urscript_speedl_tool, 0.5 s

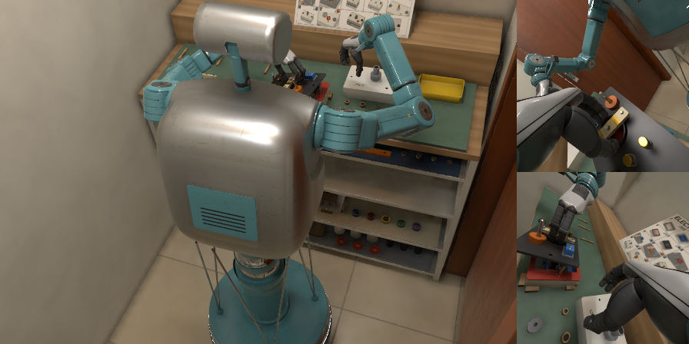R 203 1020 1341, 0 100 0, -44 0 90, 60, tips 15 9 124, 21 84 126, 4 84 125. L 5 1058 1353, 25 96 -9, -74 25 63, 43, tips 14 -17 124, 22 -76 126, 4 -75 126. Base. Camera 1984, -8 74 66, 99 10 0

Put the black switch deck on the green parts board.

speedl(in_tool([0.000, 0.000, 0.000, 0.00, 0.00, 0.00]), a=5) # right
rq_move(95) # right
set_thumb([0.000, 0.000, 0.000]) # right
set_index([0.000, 0.000, 0.000]) # right
set_middle([0.000, 0.000, 0.000]) # right
speedl(in_tool([0.000, 0.001, -0.001, 0.00, 0.00, 0.00]), a=5) # left
rq_move(145) # left
set_thumb([0.001, -0.005, 0.001]) # left
set_index([-0.001, 0.003, 0.000]) # left
set_middle([0.000, 0.000, 0.000]) # left
set_base([0.000, 0.000, 0.000])
